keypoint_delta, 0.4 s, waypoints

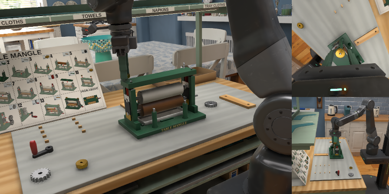R -80 201 839, 1 100 0, 3 0 100, 45. Base. Camera 1184, -2 32 95, 100 7 0

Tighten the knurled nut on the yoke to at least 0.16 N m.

R500500499514500502486501500 B500499500
